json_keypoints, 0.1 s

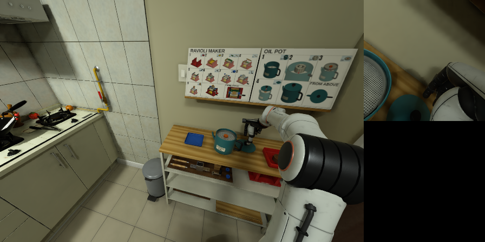R 747 -147 879, 2 0 -100, 100 -5 2, 46, tips 22 19 177, 22 110 178, 9 62 106, -14 57 94, -30 55 85. Camera 30 172 1419, 83 16 -53, 19 -98 0
{"arm": {"points": [744.1, -147.1, 998.8, 714.0, -145.5, 878.0, 779.7, -148.8, 879.6], "thumb": [21.6, 18.9, 176.6], "index": [21.7, 110.1, 178.0], "middle": [8.6, 61.8, 105.7], "ring": [-14.1, 56.8, 94.1], "little": [-30.4, 54.9, 84.6]}}

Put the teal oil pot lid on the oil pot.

{"arm": {"points": [744.1, -153.3, 986.2, 721.5, -152.3, 865.4, 774.1, -154.9, 867.0], "thumb": [21.6, 28.4, 176.6], "index": [21.7, 102.1, 178.0], "middle": [8.3, 61.6, 105.7], "ring": [-14.1, 56.8, 93.4], "little": [-30.1, 55.0, 84.6]}}
